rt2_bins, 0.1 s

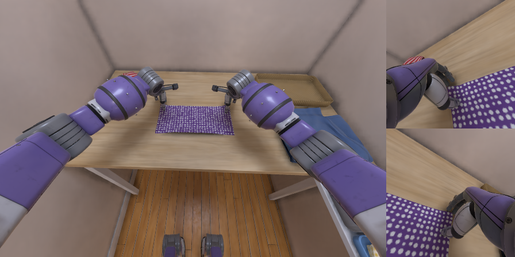R 635 -166 833, -5 2 -100, 96 -27 -5, 45, tips 15 17 125, 25 77 127, 7 77 126, -10 41 65. L 651 148 832, -5 -2 -100, -98 -20 5, 43, tips 15 -19 125, 25 -77 126, 7 -75 126, -10 -41 63. Base. Head 0 54. Camera 154 0 1317, 58 0 -81, 0 -100 0

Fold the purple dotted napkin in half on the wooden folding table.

0 130 127 129 126 119 131 109 128 128 128 128 128 128 128 128 128 128 128 128 130 128 129 129 120 127 108 128 128 128 128 128 128 128 128 128 128 128 128 128 128 128 128 128
